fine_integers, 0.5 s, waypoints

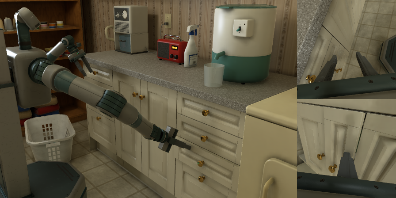R 637 -662 92, 81 -26 -52, 53 0 84, 0. L 526 234 362, 33 -38 -86, -89 -42 -15, 64. Camera -418 -1630 853, 59 74 -32, 78 -63 -1
63720,-66239,9209,16542,14239,6412,0,52610,23415,36205,24178,-15996,7539,6411

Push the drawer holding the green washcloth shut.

65182,-66252,9154,16629,14304,6417,0,52614,23391,36194,24156,-15985,7558,6411
